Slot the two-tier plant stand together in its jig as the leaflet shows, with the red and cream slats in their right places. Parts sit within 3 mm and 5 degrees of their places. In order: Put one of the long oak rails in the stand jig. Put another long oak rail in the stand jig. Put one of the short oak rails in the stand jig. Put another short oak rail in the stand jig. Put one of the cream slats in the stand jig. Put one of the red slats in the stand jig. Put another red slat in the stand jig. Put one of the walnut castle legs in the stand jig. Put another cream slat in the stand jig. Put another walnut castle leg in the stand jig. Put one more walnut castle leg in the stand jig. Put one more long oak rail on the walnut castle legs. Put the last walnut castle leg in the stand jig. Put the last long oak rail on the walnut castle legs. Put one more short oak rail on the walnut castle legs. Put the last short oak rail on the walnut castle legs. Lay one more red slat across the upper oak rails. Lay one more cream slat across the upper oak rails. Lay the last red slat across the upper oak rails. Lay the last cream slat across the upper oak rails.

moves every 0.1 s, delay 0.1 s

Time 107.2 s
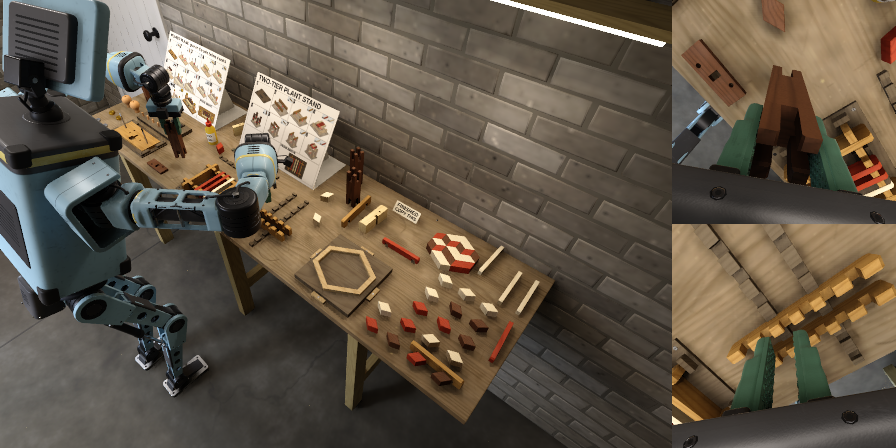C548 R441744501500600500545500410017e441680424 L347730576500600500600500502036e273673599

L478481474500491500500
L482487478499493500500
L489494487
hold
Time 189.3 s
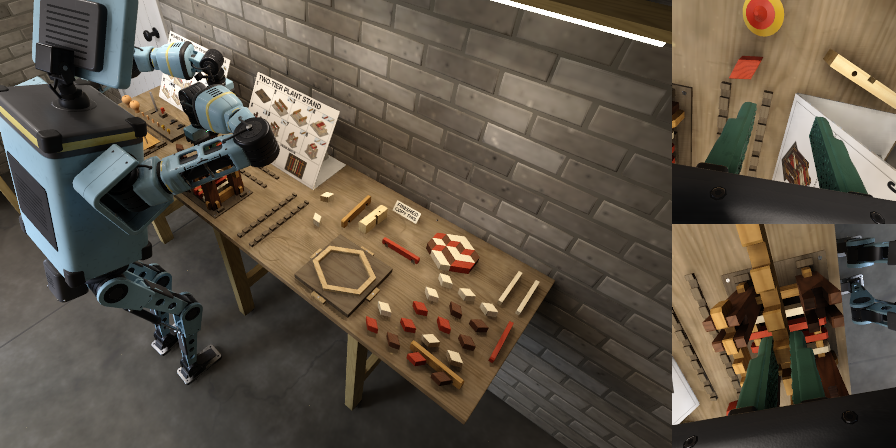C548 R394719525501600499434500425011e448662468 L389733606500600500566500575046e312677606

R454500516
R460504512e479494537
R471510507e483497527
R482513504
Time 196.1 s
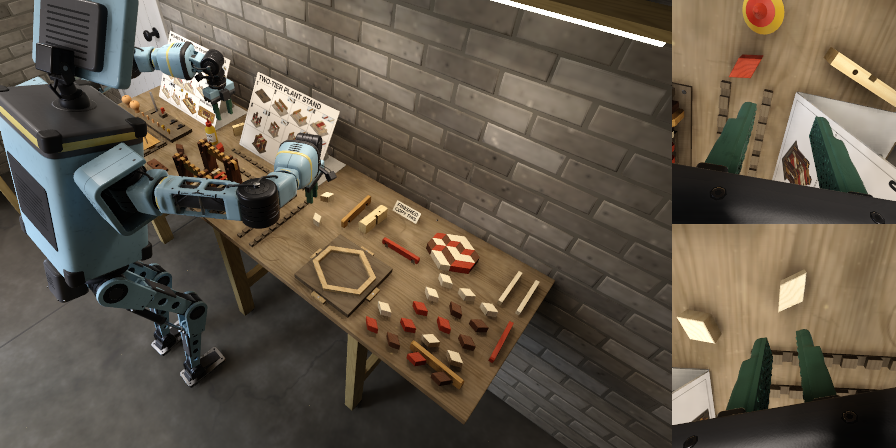C548 R479745502501600500458500409022e452679430 L390733606500600500566500575046e313677605

B502486494
B503484493
B503481492
B503478491
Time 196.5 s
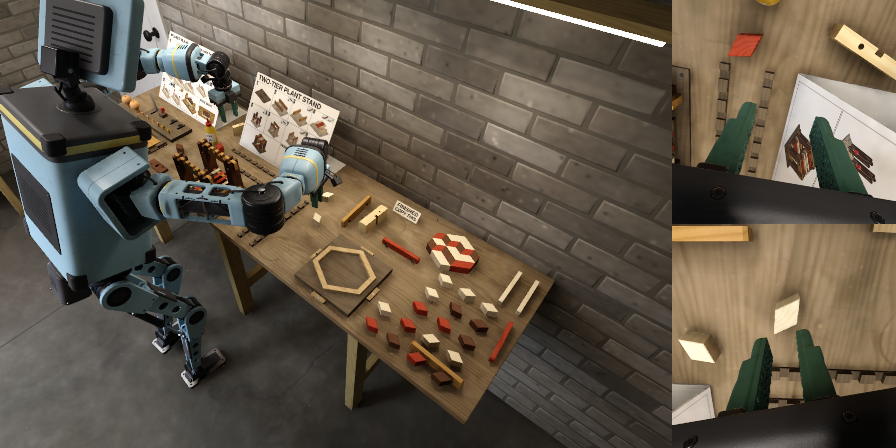C548 R484746496501600500457500410022e456679425 L397733601500600500568500574046e320677602

B504476489
B504473488
B504471487
B505469487
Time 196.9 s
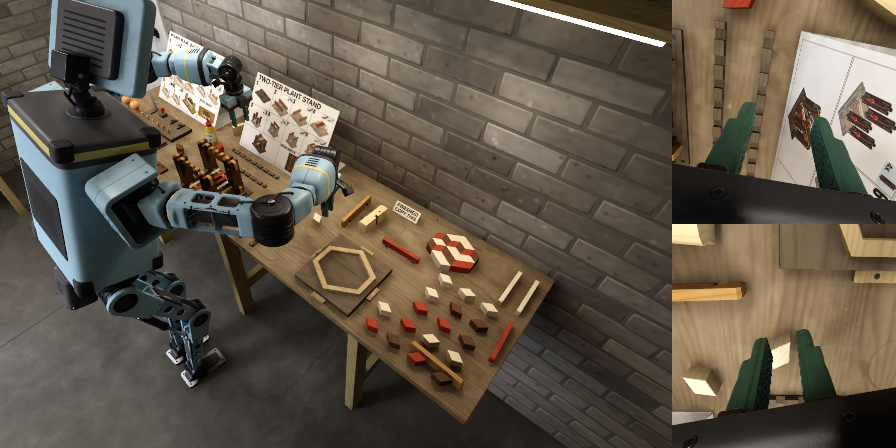C548 R493745485501600500454500411022e463679415 L409733593500600500570500572046e332677596

B505467486
B505466485
B505464484
B505463484
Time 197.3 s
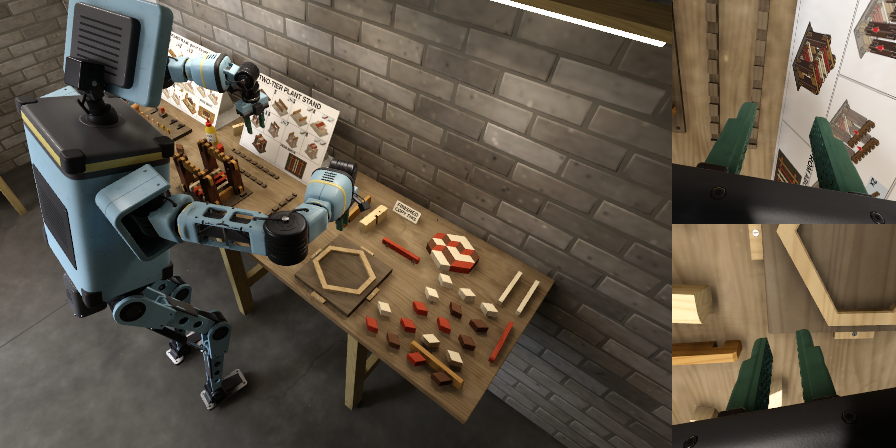C548 R505746470501600500450500413022e472679401 L426733581500600500573500569046e349677588

B506462483
B506461483
B506460483
B506460483
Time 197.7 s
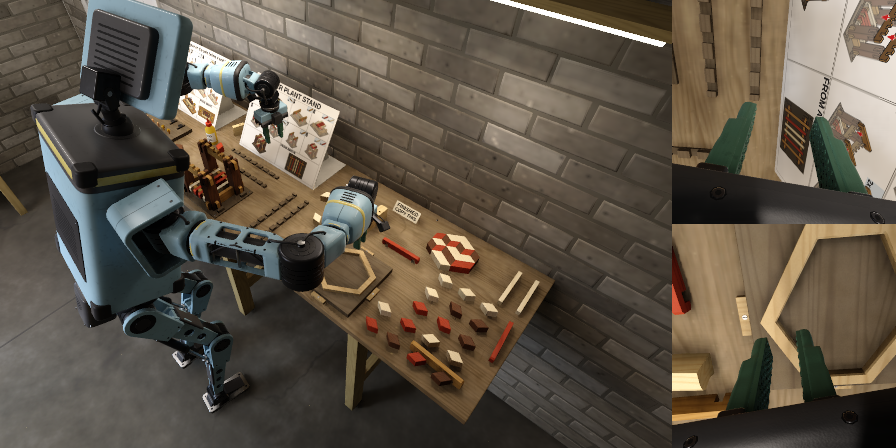C548 R518746451501600500446500416022e481679384 L444733567500600500576500565046e368677577

B506460482
B505460482
B505460483
B506461483
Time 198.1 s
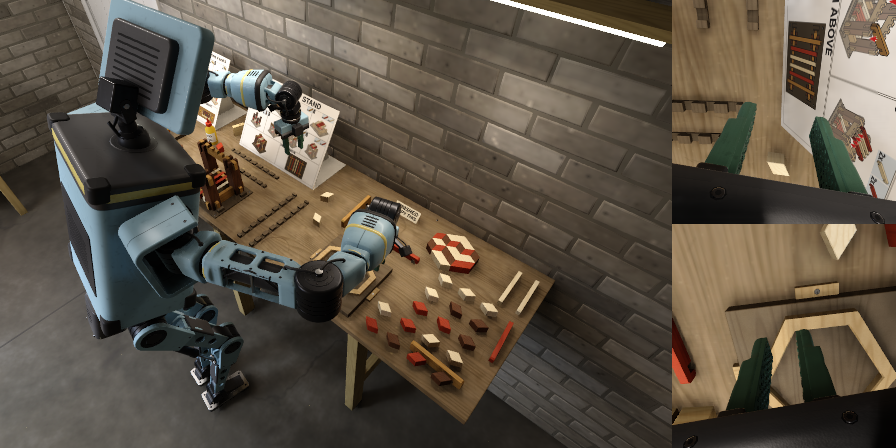C548 R531746431501600500442500419022e491679366 L463733550500600500580500561046e388677564

B506462483
B506463484
B505464485
B505465485
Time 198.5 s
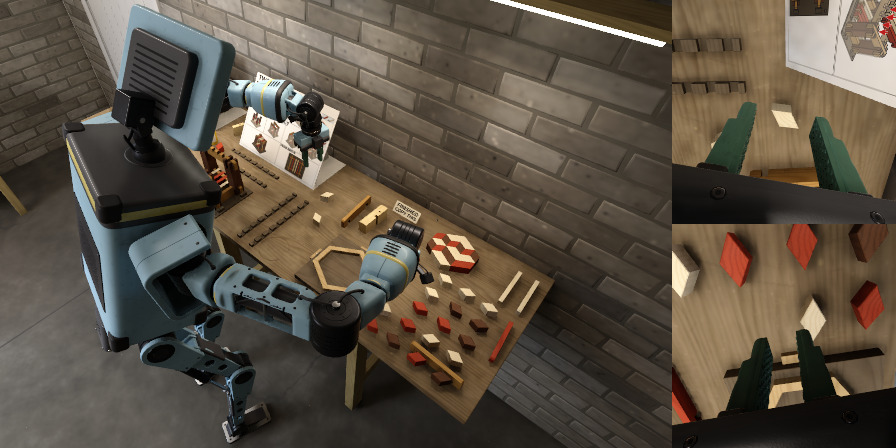C548 R542746411501600500438500422022e499679348 L481733533500600500582500557046e405677551

B505467486
B504470486
B504472487
B504474488
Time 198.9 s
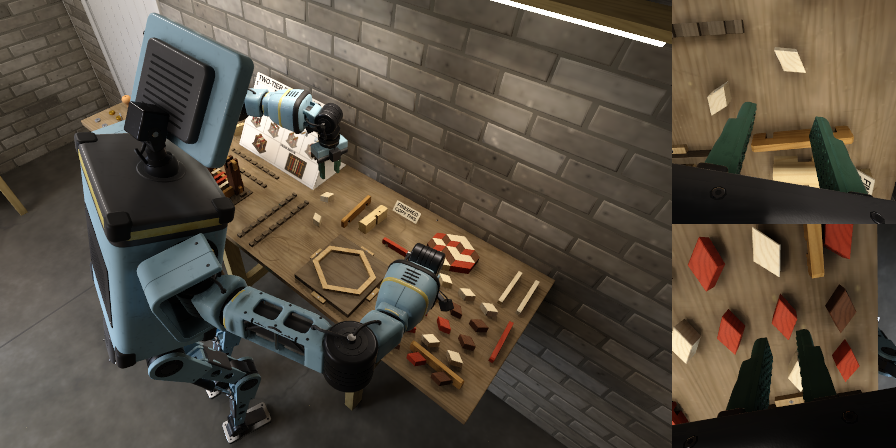C548 R551746393501600500434500425022e505679332 L495733518500600500585500553046e420677539

B504476490
B503478491
B503481492
B503484493
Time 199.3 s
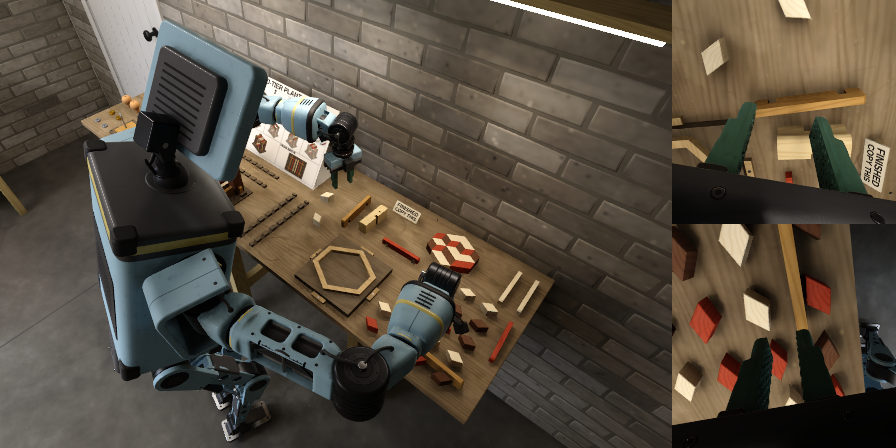C548 R556746380501600500432500427022e509679320 L505733506500600500586500550046e431677530

B502487494
B501490496
B501493497
B501496498
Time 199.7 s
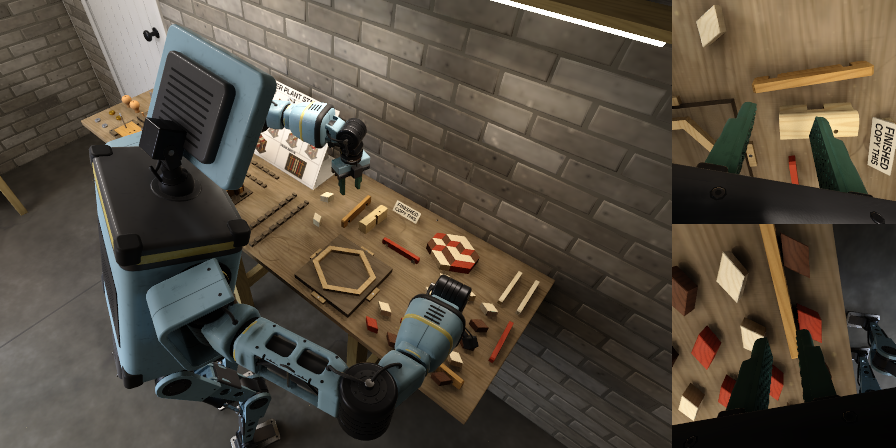C548 R560746372501600500431500428022e511679314 L510733500500600500587500549046e437677525

hold
hold
hold
hold
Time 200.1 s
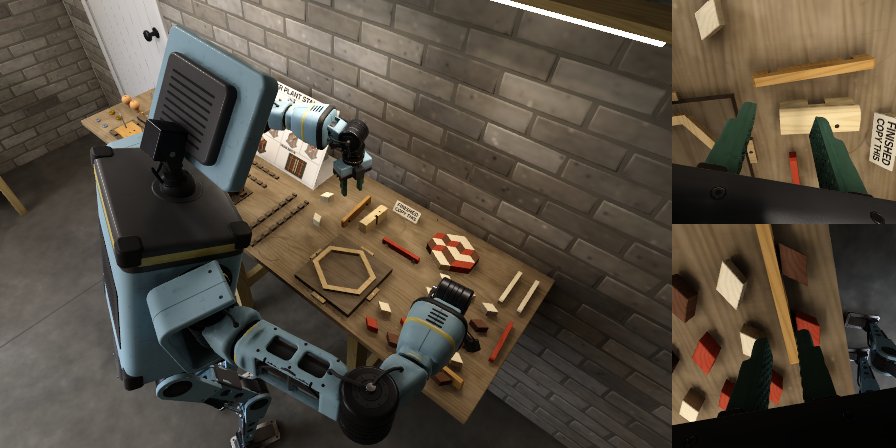C548 R560746371501600499430500428022e511679313 L511733499500600500588500548046e438677524

hold
hold
hold
L502496498500509500500
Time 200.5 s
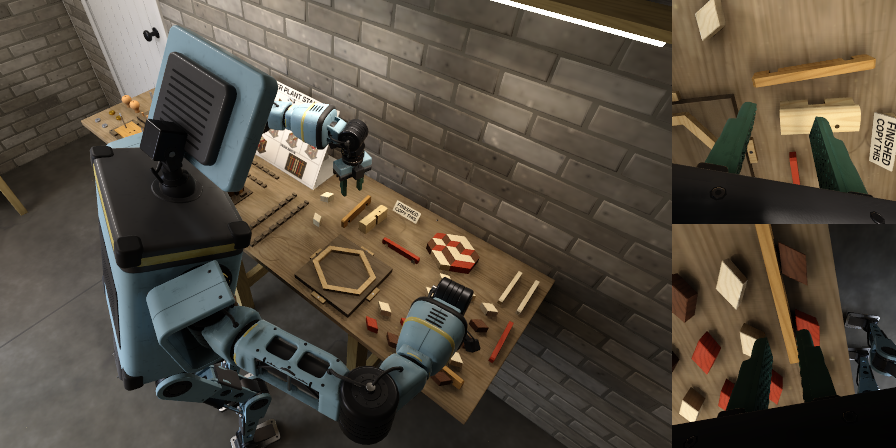C548 R560746371501600499430500428022e511679313 L511733498500600500588500548046e438677524

L504494496500518500500
L505496495500524500500
L503501496500527500500
L499507501500529500500
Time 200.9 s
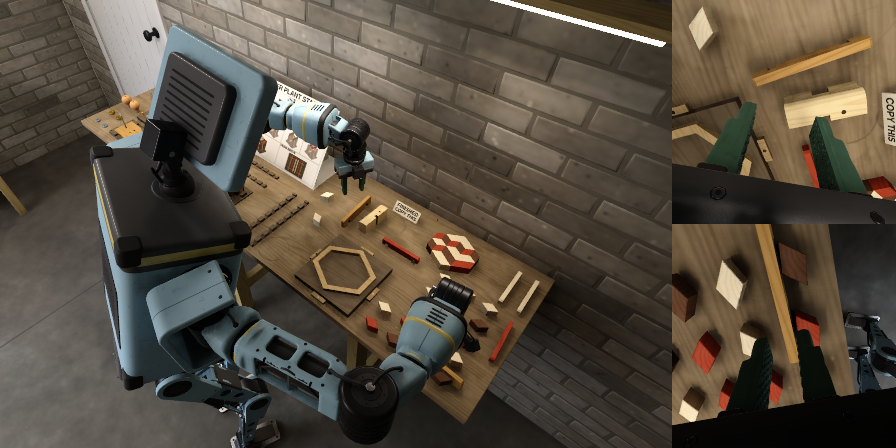C548 R560746371501600499430500428022e511679313 L512732497500600500596500528046e439677522

L495512505500529500500
L494517505500529500500
L496519502500529500500
L498519501500529500500
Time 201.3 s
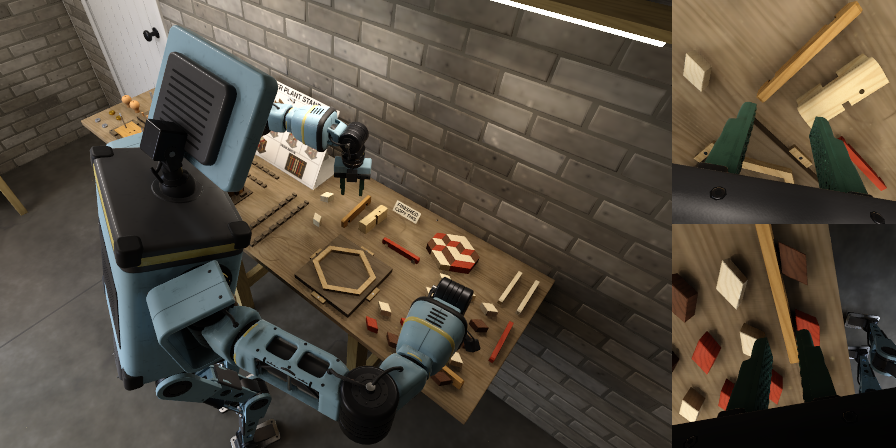C548 R560746371501600499430500428022e511679313 L511736498500600500599500485046e438679524

L499518501500528500500
L499517501500525500500
L499514501500521500500
L499509500500513500500
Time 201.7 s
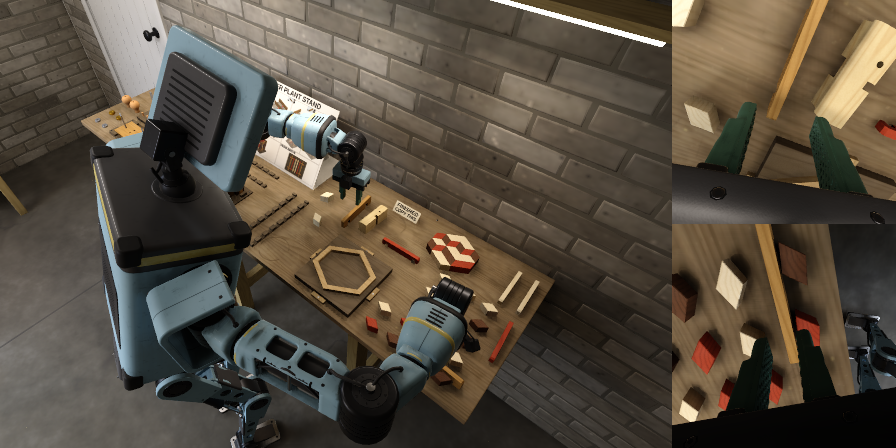C548 R560746371501600499430500428022e511679313 L510744499500600500585500447046e438684524

hold
hold
hold
R500500500495500495522
